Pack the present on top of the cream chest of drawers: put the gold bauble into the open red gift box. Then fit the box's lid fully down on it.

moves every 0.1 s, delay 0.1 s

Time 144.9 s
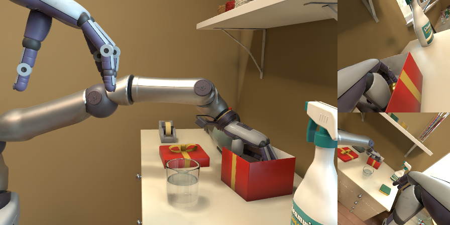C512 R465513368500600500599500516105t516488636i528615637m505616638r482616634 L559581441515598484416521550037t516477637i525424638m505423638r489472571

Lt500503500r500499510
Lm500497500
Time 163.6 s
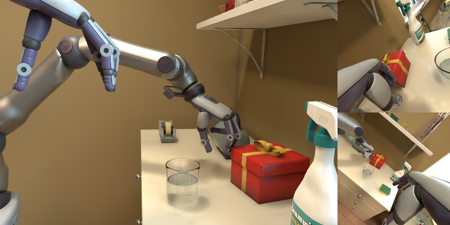C512 R465513368501600500599500516105t516488636i528615637m506616638r482616634 L538567453509599495412510547034t517474637i525424638m505423638r489469588

L525500491
L521500493500501499500
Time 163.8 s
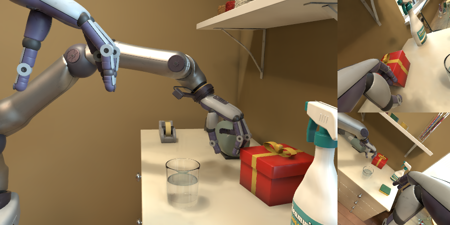C512 R465513368501600500599499516105t516488636i528615637m506616638r482616634 L544566451509600495413510548034t517474637i525424638m506423638r489469588

L514500495500502499500
L499494500500501500500
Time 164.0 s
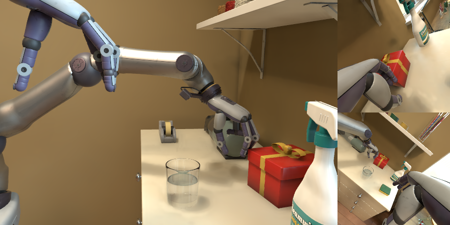C512 R465513368501600500599500516105t516488636i528615637m506616638r482616634 L548566449509599495413510549034t517474637i525424638m505423638r489469588

L487486504
L479471505
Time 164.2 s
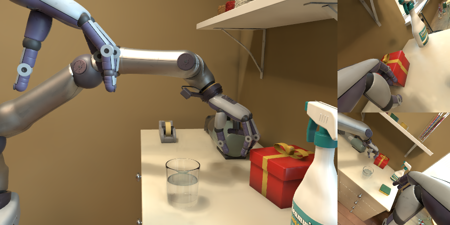C512 R465513368500600500599500516105t516488636i528615637m505616638r482616634 L546565450509599495414510550034t517474637i525424638m506423638r489469588

L476463503
L474456501
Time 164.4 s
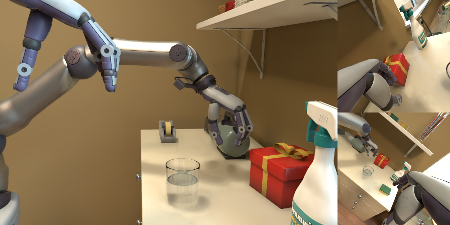C512 R465513368500600500599500516105t516488636i528615637m506616638r482616634 L542558451509599495414511549034t517474637i525424638m506423638r489469588

L473455500
L475457501
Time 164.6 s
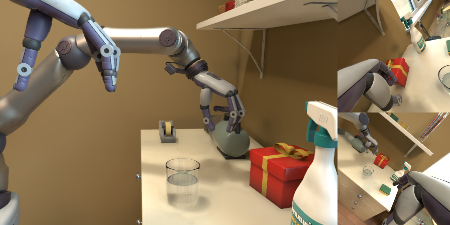C512 R465513368500600500599500516105t516488636i528615637m506616638r482616634 L536548451510599495414511549034t517474637i525424638m506423638r489469588

L478464501
L483477501
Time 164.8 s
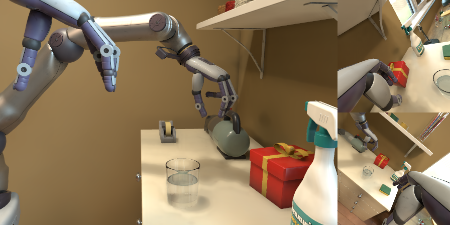C512 R465513368500600500599500516105t516488636i528615637m505616638r482616634 L531539451510599495414511549034t517474637i525424638m505423638r489469588

L489492501
L495500500
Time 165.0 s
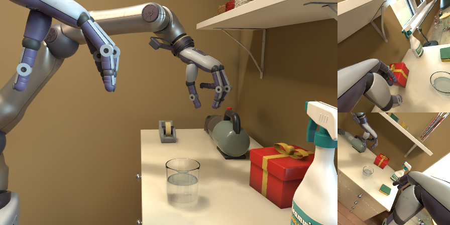C512 R465513368500600500599500516105t516488636i528615637m505616638r482616634 L527535452509599495414511549034t517474637i525424638m505423638r489469588

hold
hold
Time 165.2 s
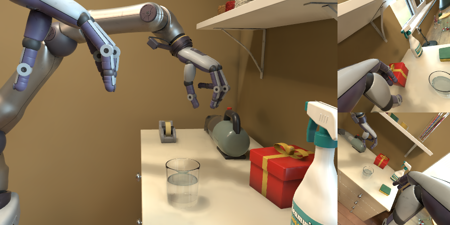C512 R465513368500600500599500516105t516488636i528615637m505616638r482616634 L526535452509599495414510549034t517474637i525424638m505423638r489469588

hold
hold
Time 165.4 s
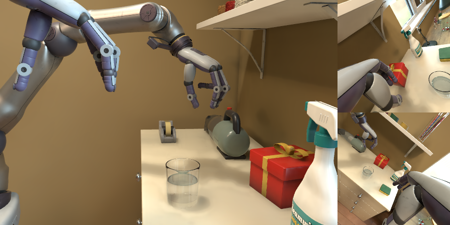C512 R465513368500600500599500516105t516488636i528615637m506616638r482616634 L526535452509599495414510549034t517474637i525424638m505423638r489469588

hold
hold
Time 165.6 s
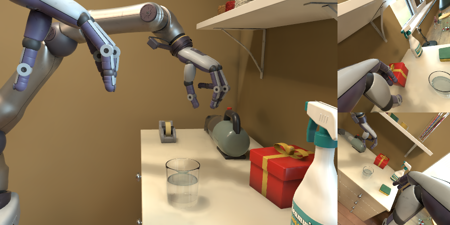C512 R465513368500600500599500516105t516488636i528615637m505616638r482616634 L526535452509599495414510549034t517474637i525424638m506423638r489469588

hold
hold
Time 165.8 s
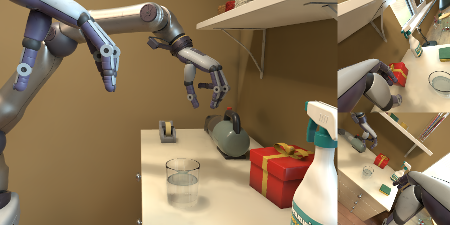C512 R465513368500600500599500516105t516488636i528615637m505616638r482616634 L526535452509599495414510549034t517474637i525424638m506423638r489469588

hold
hold
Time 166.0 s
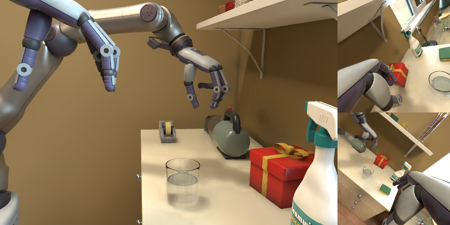C512 R465513368500600500599500516105t516488636i528615637m506616638r482616634 L526535452509599495414510549034t517474637i525424638m505423638r489469588

done
